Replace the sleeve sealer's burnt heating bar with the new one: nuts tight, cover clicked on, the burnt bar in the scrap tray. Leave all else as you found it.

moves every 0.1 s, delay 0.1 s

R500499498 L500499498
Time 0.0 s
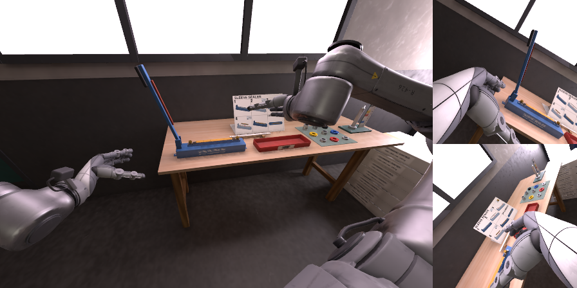C533 R541539374440533573580522556104t509490633i525612635m507613635r489613631e632536312 L436575339565540564567510426104t509510633i525388635m507387635r489387631e371606235 E473533

Li499500500m500502500
Li497500500m499521498r499511501
Li494500500m498547484r499545493
Li493500500m500559458r500564468
L499499499m501543453r501555443
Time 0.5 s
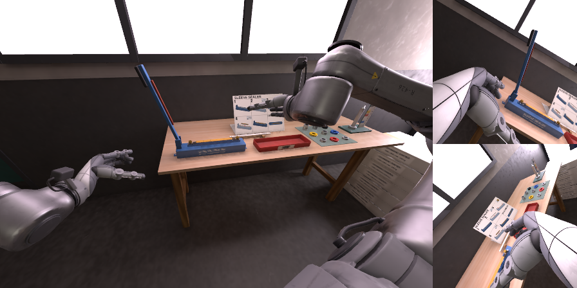C533 R541539374440533573580522556104t509490633i525612635m507613635r489613631e632536312 L436574339565540564567509426089t509510633i521388635m505422627r488416630e371606235 E473533

Li497500500m502519466r502526449
Lm501504486
Lm500501493r500500492
Lm500500495r500500497
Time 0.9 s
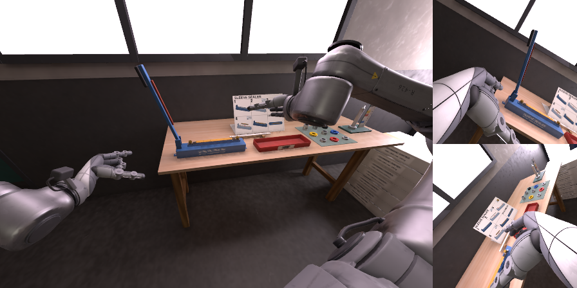C533 R541539374440533573580522556104t509490633i525612635m507613635r489613631e632536312 L435574340565540564567510426073t509510633i516388634m507453585r489456573e371606235 E473533

L500501498500500501500
L501504498499501504500e494491500
L501510497496501509500e485477500
L497518496494501514500e478463497
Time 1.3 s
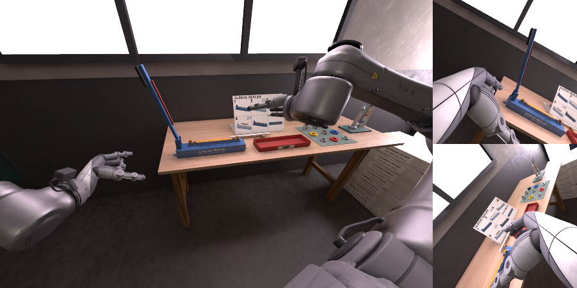C533 R541539374440533573580522556104t509490633i525612635m507613635r489613631e632536312 L436577339563546562565512425074t509510633i516388634m507453581r489456571e368602235 E473533

L489525494492501518500e473450493
L477530490489500521500e471440489
L464531486488497523500e473433485
L452527482488495522500e478432479
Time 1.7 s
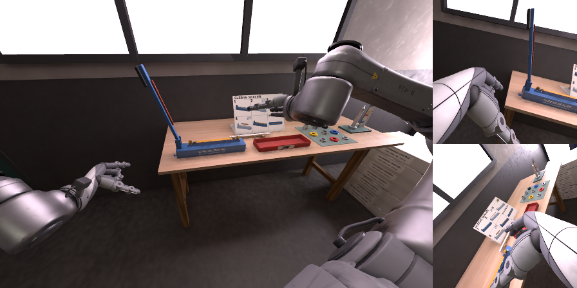C533 R541539374440533573580522556104t509490633i525612635m507613635r489613631e632536312 L428589336548568556562519424074t509510633i516388634m507453581r489456571e359585231 E473533

L446522479488493520500e483438475
L446516478490492516500e490448475
L453510480492492512500e494458479
L467505484494494508500e496472486
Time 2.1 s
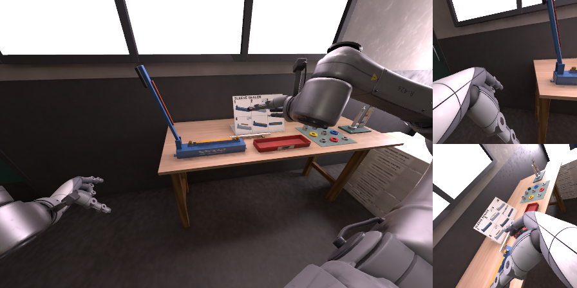C533 R541540374440533573580522556104t509490633i525612635m507613635r489613631e632536312 L405600327523585548564524427074t509510633i516388634m507453581r489456571e351560221 E473533

L484501491497497505500e499485495
L495499497e499497500
Le500500502
hold
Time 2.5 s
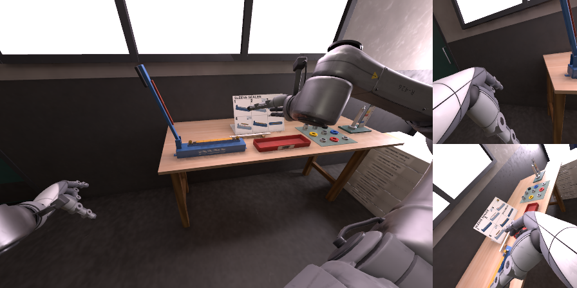C533 R541539374440533573580522556104t509490633i525612635m507613635r489613631e632536312 L398600324515588545565525429074t509510633i516388634m507453581r489456571e351552216 E473533

hold
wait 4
Ri499500500m500496500
Ri497500500m499475496r499483501
Ri494500500m499446477r499454491
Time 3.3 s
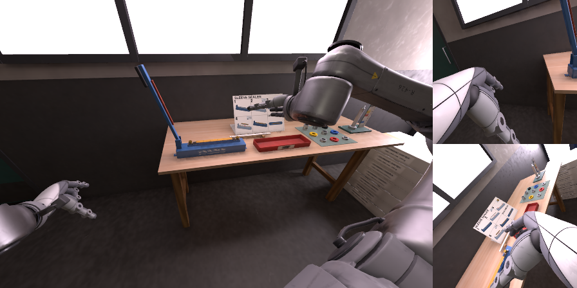C533 R541539374440533573580522556103t509490633i524612635m506606635r488610632e632536312 L398600324515588545565525429074t509510633i516388634m507453581r489456571e351551216 E473533

Ri493500499m500443458r500433460
Rm501463453r501449443
Rm501486470r502477451
hold
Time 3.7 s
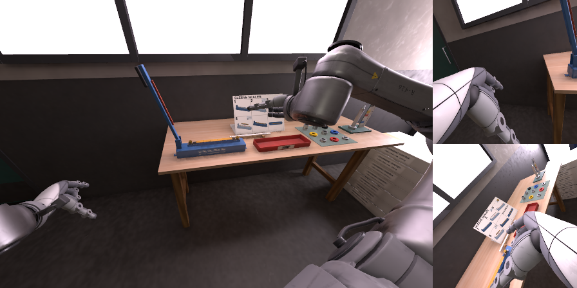C533 R541539374440533573580522556074t509490633i517612634m507549586r489543579e632536312 L398600324515588545565525429074t509510633i516388634m507453581r489456571e351551216 E473533

Rm500498494r501500493
Rr500500498
hold
Rm500500499
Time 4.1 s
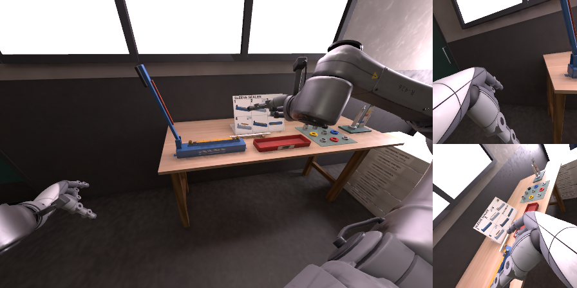C533 R541539374440533573580522556073t509490633i517612634m507547580r489543572e632536312 L398600324515588545565525429074t509510633i516388634m507453581r489456571e351551216 E473533

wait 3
R496503497499498502500
R489509495495496506500
R482515492491493510500
R473520487488490515500
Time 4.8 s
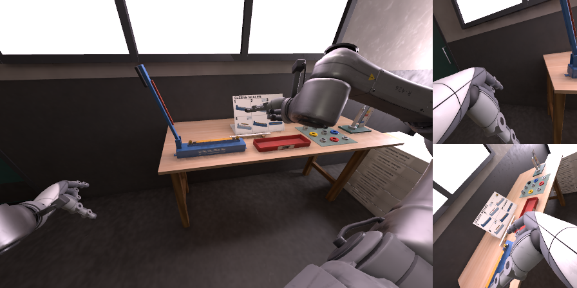C533 R537543372433533567574532559073t509490633i517612634m507547580r489543572e632537313 L398600324515588545565525429074t509510633i516388634m507453581r489456571e351551216 E473533

R465524481483487521500
R457525474478486526500
R451522466472485531500e496524512
R447515458467485536500e495528513
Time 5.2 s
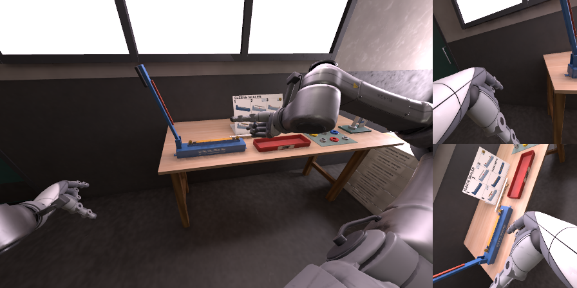C533 R518553360413521543544573552074t509490633i517612634m506547580r489543572e631543317 L398600324515588545565525429074t509510633i516388634m507453581r489456571e351551216 E473533

R445504453461486540500e492531516
R447491451454487542500e490532517 Le500501501
R451478453447489544500e486533519
R457466462441492544500e483535521
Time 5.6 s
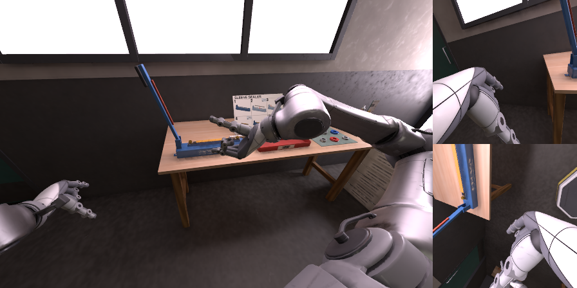C533 R498550342404491526492600503074t509490633i517612634m506547580r489543572e628551322 L398600324515588545565525429074t509510633i516388634m507453581r489456571e351551216 E473533

R464459475437494541500e480536523
R470458492432496538500e474537525
R473462510429498534500e471536526
R473474526427500529500e465535527
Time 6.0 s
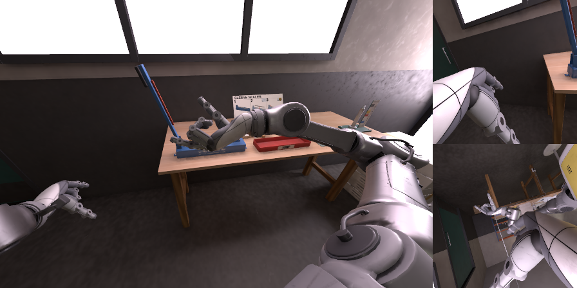C533 R484533336415472545447541425074t509490633i517612634m506547580r489543572e620561330 L398600324515588545565525429074t509510633i516388634m507453581r489456571e351551216 E473533

R472491537427502523500e464531526
R469511542429505516500e463526524
R466529541431507510500e464522522
R464549537435509504500e464517520
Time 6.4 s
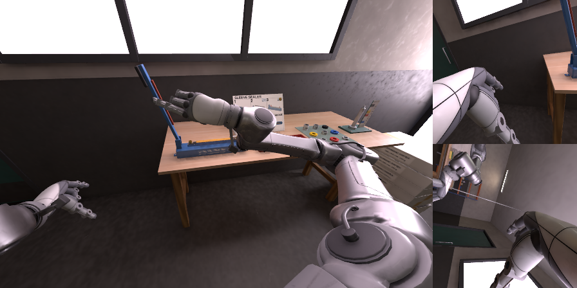C533 R469537356423518561444435449074t509490633i517612634m506547580r489543572e603573343 L398601324515588545565525429074t509510633i516388634m507453581r489456571e351551216 E473533

R466560528440511499500
R469567518446513494500
R475570508454513490500e468504515
R482568499461513488500e472500513
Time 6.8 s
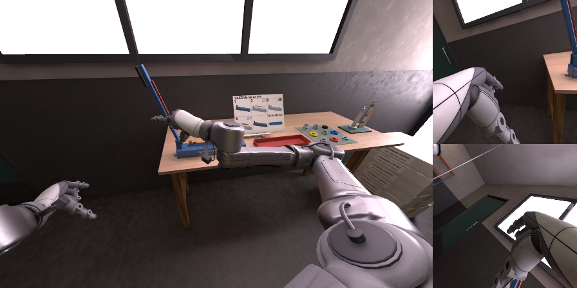C533 R456568364435566538436426520074t509490633i517612634m506547580r489543572e589577349 L398601324515588545565525429074t509510633i516388634m507453581r489456571e351551216 E473533

R488562494468513487500e475497512
R493553491474511487500e477497510
R497543491481509488500e482496508
R500531492487507491500e485498505
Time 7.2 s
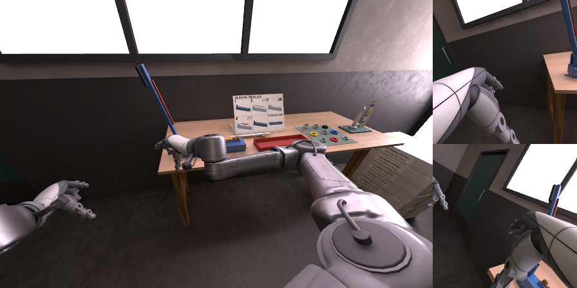C533 R453590361452586518431451553074t509490633i517612634m506547580r489543572e582576352 L398600324515588545565525429074t509510633i516388634m507453581r489456571e351551216 E473533

R502518495492504494500e491498503
R501507497497502497500e494499502
R501501498
hold
